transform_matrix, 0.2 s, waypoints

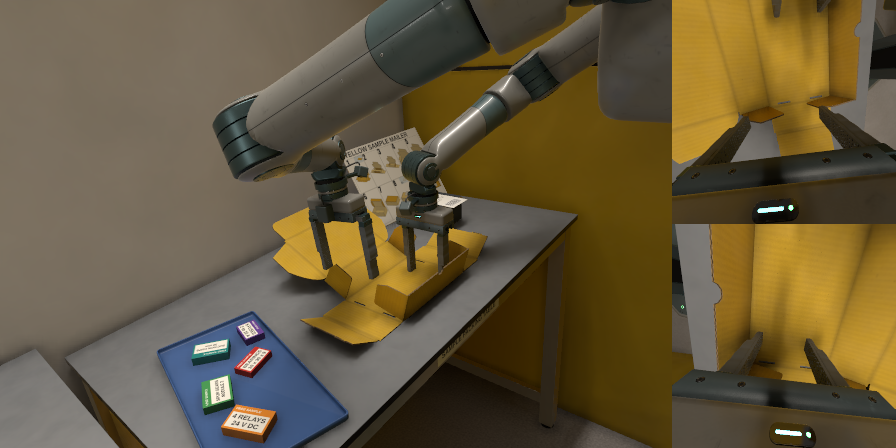R 545 -51 15, 0 0 -100, 99 12 0, 78. L 590 152 96, -11 -2 -99, -99 -12 11, 128. Base. Camera -135 725 584, 74 -56 -38, -64 -76 -12
right matrix: -0.116 0.993 0.000 0.545 0.993 0.116 -0.001 -0.051 -0.001 0.000 -1.000 0.015; gripper: 0.078
left matrix: 0.118 -0.986 -0.114 0.590 -0.993 -0.117 -0.016 0.152 0.003 0.115 -0.993 0.096; gripper: 0.128
base: 0.000 0.000 0.000

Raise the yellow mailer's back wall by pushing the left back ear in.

right matrix: -0.116 0.993 0.002 0.543 0.993 0.116 -0.001 -0.052 -0.002 0.002 -1.000 -0.003
left matrix: 0.116 -0.983 -0.142 0.567 -0.993 -0.115 -0.017 0.149 0.001 0.143 -0.990 0.098
